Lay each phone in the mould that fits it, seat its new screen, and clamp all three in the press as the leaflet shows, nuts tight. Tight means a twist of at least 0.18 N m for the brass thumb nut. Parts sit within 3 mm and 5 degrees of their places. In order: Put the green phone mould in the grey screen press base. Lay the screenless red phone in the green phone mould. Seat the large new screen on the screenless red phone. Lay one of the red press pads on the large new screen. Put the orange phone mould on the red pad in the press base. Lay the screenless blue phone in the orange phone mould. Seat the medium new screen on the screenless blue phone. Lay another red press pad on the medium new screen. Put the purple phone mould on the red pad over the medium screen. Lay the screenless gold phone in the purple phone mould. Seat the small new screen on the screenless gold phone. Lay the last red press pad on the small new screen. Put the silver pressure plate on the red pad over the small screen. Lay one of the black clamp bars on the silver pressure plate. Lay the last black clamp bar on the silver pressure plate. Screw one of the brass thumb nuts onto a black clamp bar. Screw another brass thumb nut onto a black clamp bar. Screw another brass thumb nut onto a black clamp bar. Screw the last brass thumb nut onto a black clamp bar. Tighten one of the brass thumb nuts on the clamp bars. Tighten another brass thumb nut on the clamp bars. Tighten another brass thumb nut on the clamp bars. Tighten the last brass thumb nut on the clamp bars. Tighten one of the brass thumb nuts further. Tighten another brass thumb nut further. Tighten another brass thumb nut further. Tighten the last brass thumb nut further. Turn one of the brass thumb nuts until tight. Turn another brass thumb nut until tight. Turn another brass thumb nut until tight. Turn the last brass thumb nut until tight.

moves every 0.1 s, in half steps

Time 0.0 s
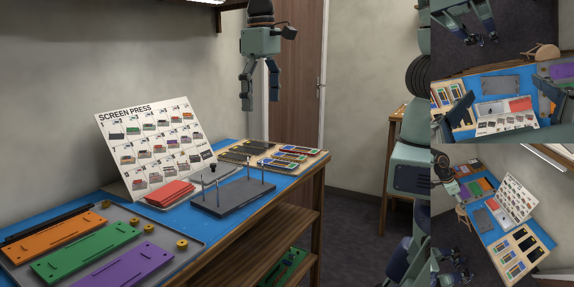C516 R528534446501600499444500417138e609430427

hold
B502502499
B508507498
B516515496
B524522494
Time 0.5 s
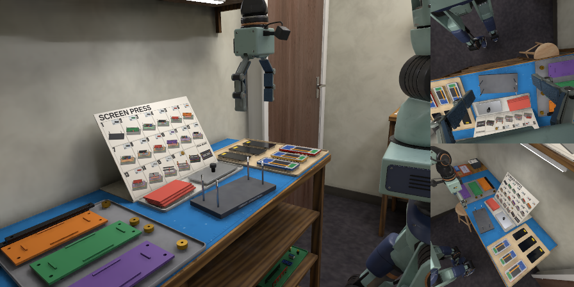C516 R524534446501600499443500418138e605430427

B530527492
B533530490
B535532490
B536533490
B535531491
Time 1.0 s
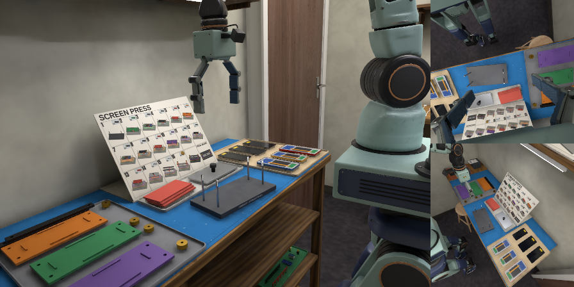C516 R498534446501600499440500420138e581430424

B530528491
B525523493
B518516495
B510509497
hold
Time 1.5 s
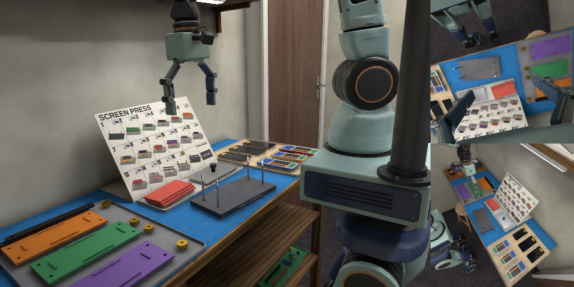C516 R485534447502600499439500421138e564430423

hold
hold
hold
hold
hold
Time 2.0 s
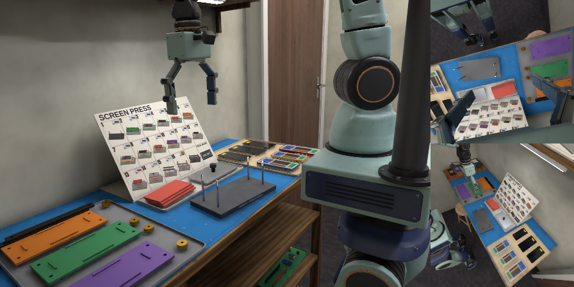C516 R485534447501600499439500421138e565430423

R491506496500506500465
R480514488500512500500
R462526477500522500500
R445534467500530500500
R437536464500536500500
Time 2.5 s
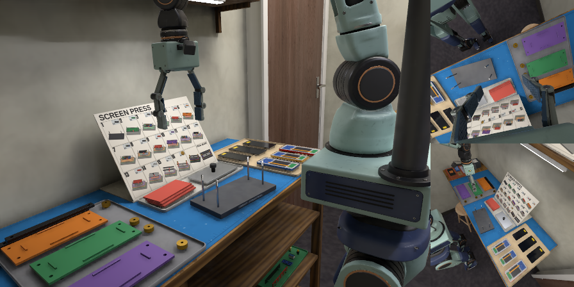C516 R476540442502600499425500434103e557432423

R436536463500538500500
R436538463501538502500
R435540463499536503500
R436540461499536503500
R435540459501536502500
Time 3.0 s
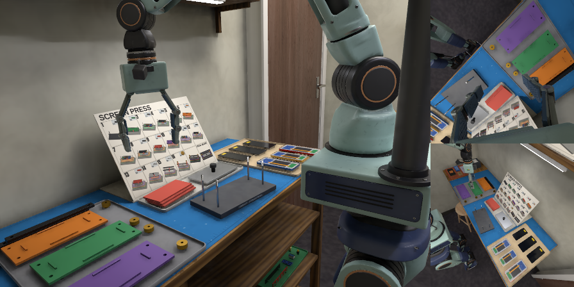C516 R459550432501600499407501465103e539440419

R439538459501536502500
R439538459499536503500
R437538460499536503500
R436538461499536503500
R437538464499538503500
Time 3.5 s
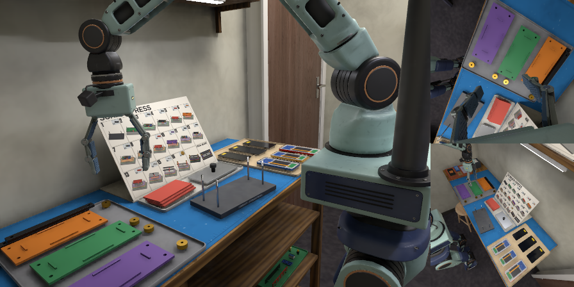C516 R443561421500600498400500499103e523451413

R439540463501538502500
R444544463501536502500
R446548464499536503500
R452552471499538503500
R457558477499536503500
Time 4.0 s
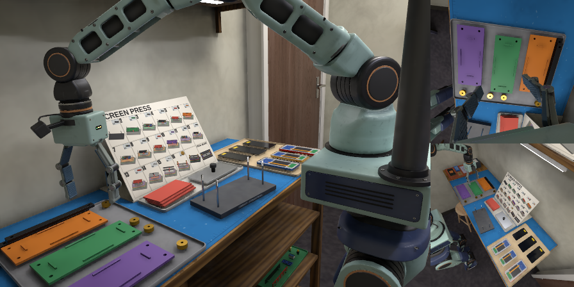C516 R429574411500600498406500533103e509466406

R466564481501536502500
R475568486501536502500
R484572490499536503500
R491570496499534503500
R496552500498520501500
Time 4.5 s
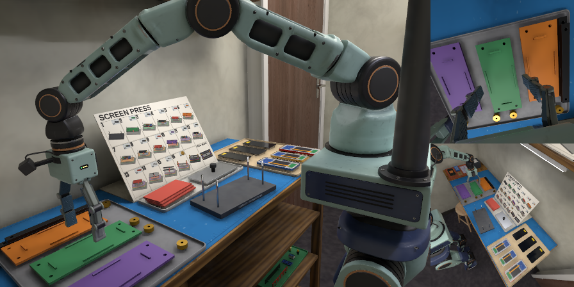C516 R424591408499600499420500560103e501481402

R497532499500508500500
R500516500
R499508498
R500504500
hold
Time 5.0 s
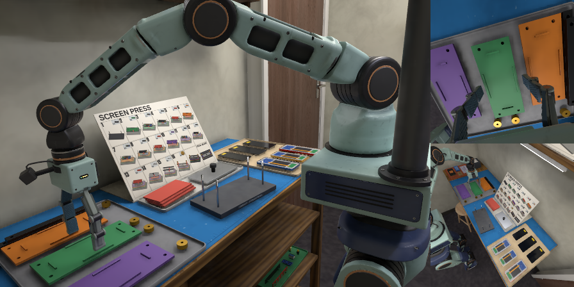C516 R424596408499600499422500563103e500484402

R500500500
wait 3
R500502500
R503506501
R504510503
R505512502
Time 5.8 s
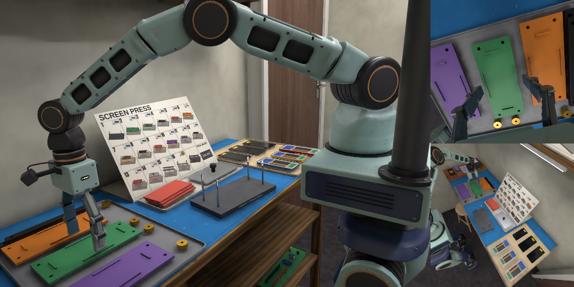C516 R424597408499600499422500563103e500484402

R505512502
R505510502
R504510503
R503510501
R503510501
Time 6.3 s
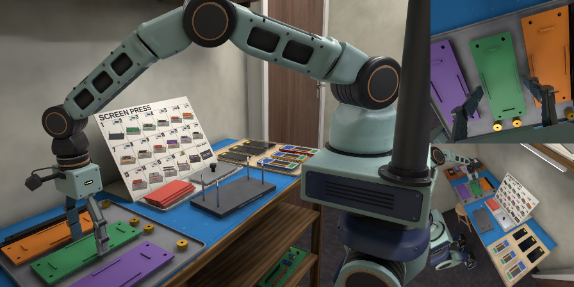C516 R425599409499600499422500563103e499485402

R500508500
R500508500
R500510500
R501510502
R499508503
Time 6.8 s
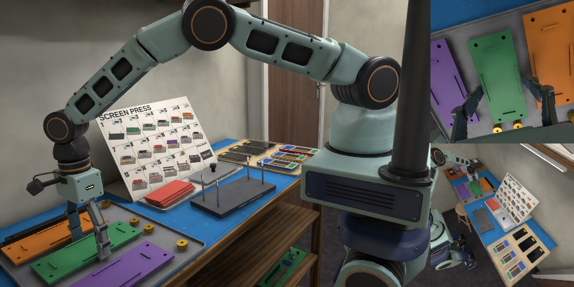C516 R426602409499600499422500563103e499486402

R500508500
R499508498
hold
R500500500
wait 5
R500500500500500500477
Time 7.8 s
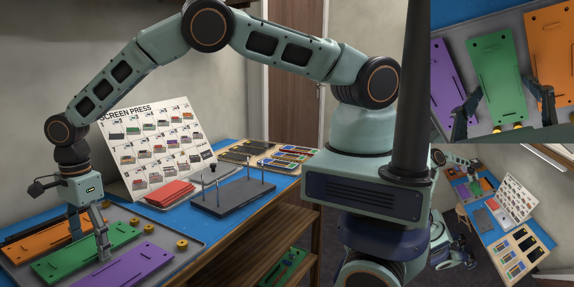C516 R426603409499600499422500563103e499487402

hold
R500498500
hold
hold
hold
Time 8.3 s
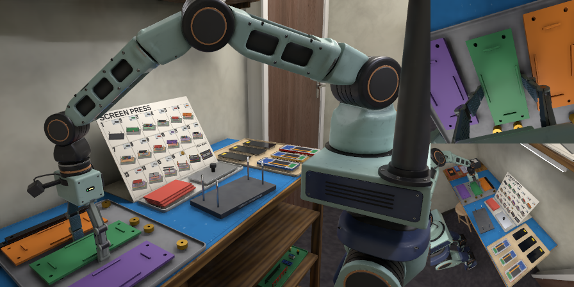C516 R426603409499600499422500563095e499486402

R501490502
R501474502
R501446502499502503500
R504420503
R511406508500502500500
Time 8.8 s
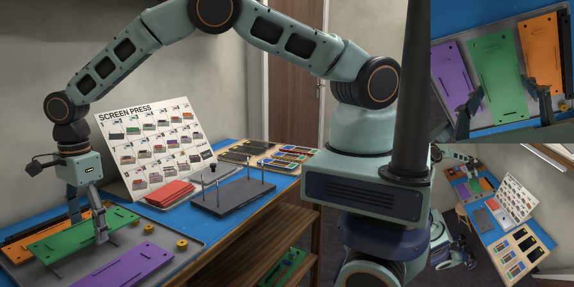C516 R426590410498600499423499564095e502479402

R521406516501504497500
R541416529
R559432542499502498500
R575456552500504500500
R584478556
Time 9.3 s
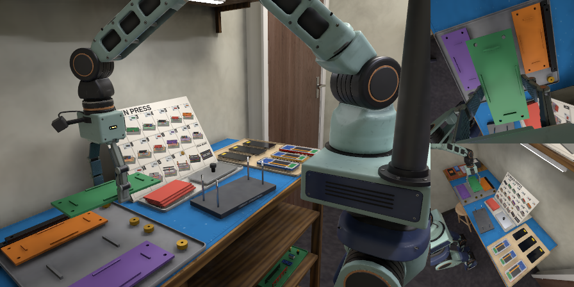C516 R441573420497600499425499566095e514460405

R587492557501502497500
R589496561501502497500
R590500560
R590500558499502498500
R590500560499504498500
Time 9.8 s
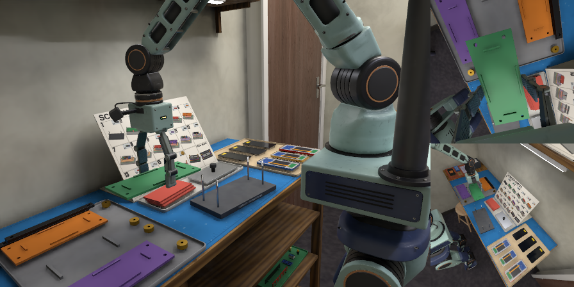C516 R465572436498600498426499568095e528447412

R589498561
R589498561501502497500
R587500562501502497500
R587502562501504497500
R588500563
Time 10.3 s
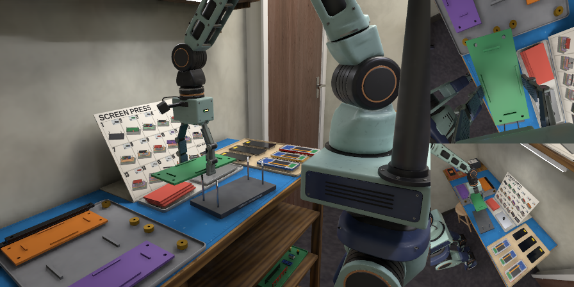C516 R487572451498600498428500569095e540439420

R587500562
R586500560500502500500
R586498560500504500500
R584498561
R575506556501502497500
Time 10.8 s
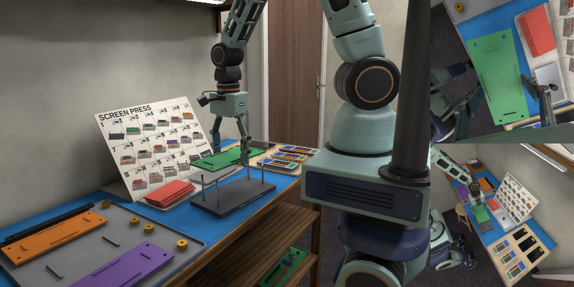C516 R512572469497600498429499571095e551434428

R564514548
R542518530501502497500
R519518515502502499500
R506514504
R503510501
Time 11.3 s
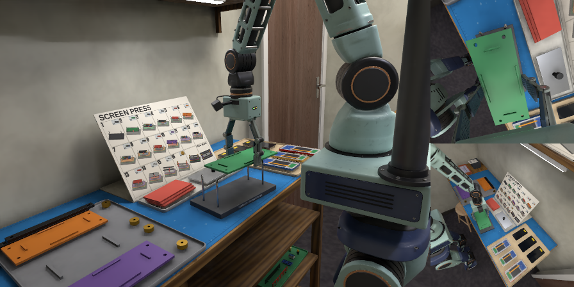C516 R520577474499600499430500572095e550435432

hold
hold
hold
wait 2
R495500498
R487500496
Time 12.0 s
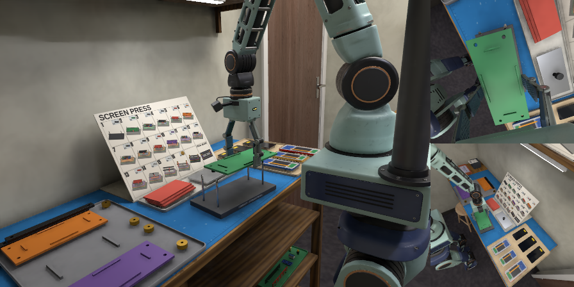C516 R520577474498600499430500572095e549435432

R478502491
R471506488
R475504490
R484502495
R494500496
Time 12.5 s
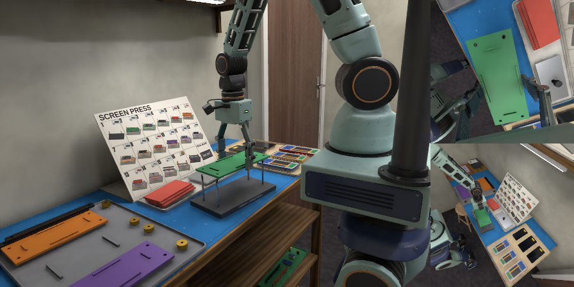C516 R514578472499600499430500572095e546437431

hold
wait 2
R500500500
R500502500
R500504500
R500506500
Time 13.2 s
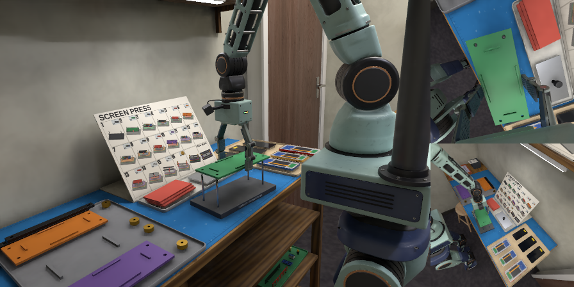C516 R514579472499600499430500572095e545437431

R500508500
R502508499
R502508499
R500508500
R500500500
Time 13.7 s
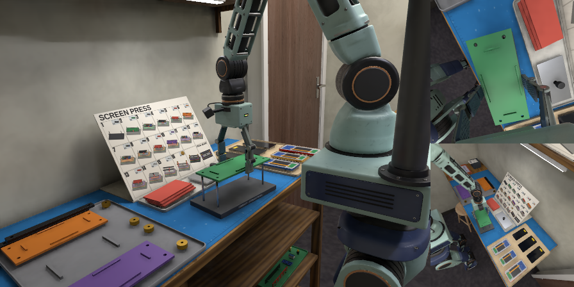C516 R514581472499600499430500572095e543438432

hold
hold
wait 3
R500498500
R501492502
R503484501
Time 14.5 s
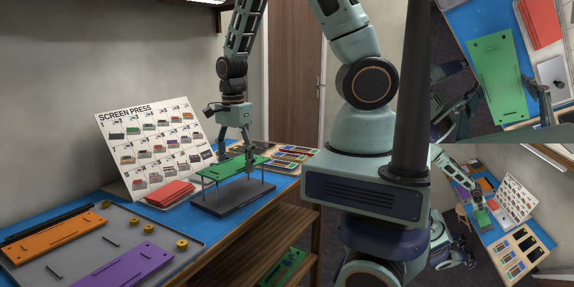C516 R514580472499600499430500572095e544438432

R505482502
R511486504
R516492505
R521496507
R526498507
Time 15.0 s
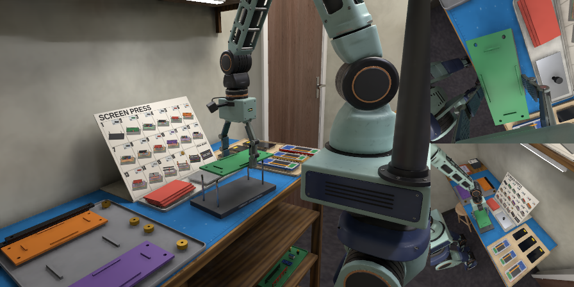C516 R517577473498600499430500572095e548436431

R528500506
R522500504
R513498504
R508498503
R507498501
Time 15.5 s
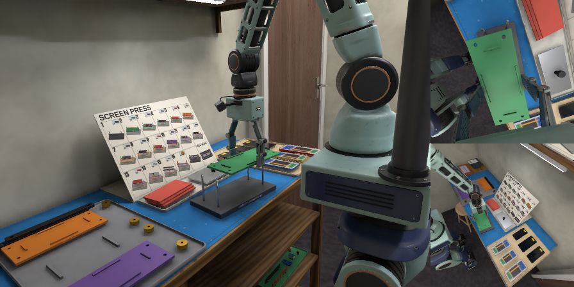C516 R523577474498600499430500572095e551435432

hold
hold
hold
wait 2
R490502498
R478502496
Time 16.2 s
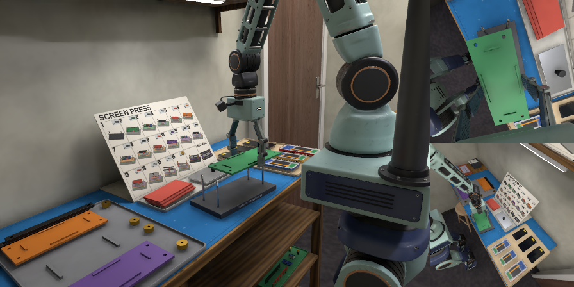C516 R522577474498600499430500572095e551435432

R467504492
R463504489
R468504489
R477502494
R487500497
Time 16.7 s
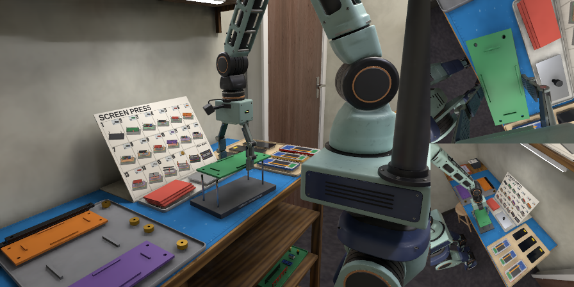C516 R514578472499600499430500572095e545437431

R495500498
hold
hold
hold
R500500500
R500504500
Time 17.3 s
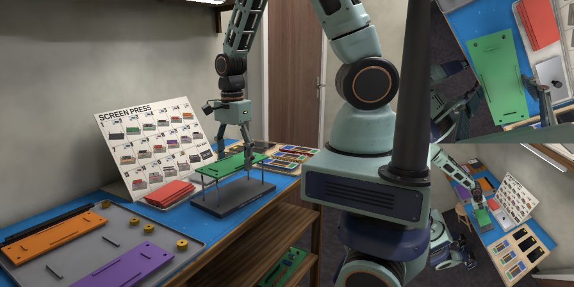C516 R513579472499600499430500572095e545437431

R500506500
R500508500
R502508499
R503510501
R501510502
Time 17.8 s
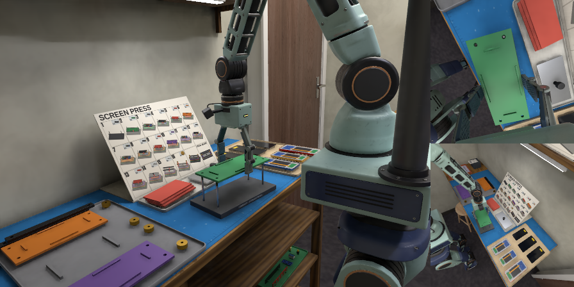C516 R514581472499600499430500572095e543438432

R500508500
R500504500
hold
hold
R500510500
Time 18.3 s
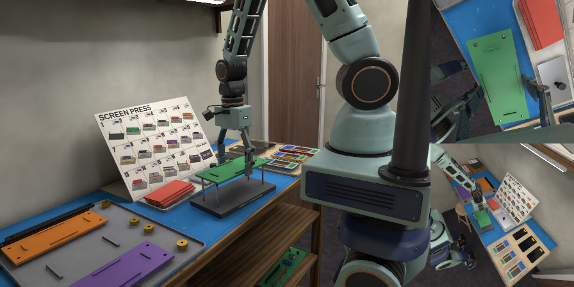C516 R514582472498600499430500572095e542439433

R499522498
R500536500
R500548500
R500554500
R500552500
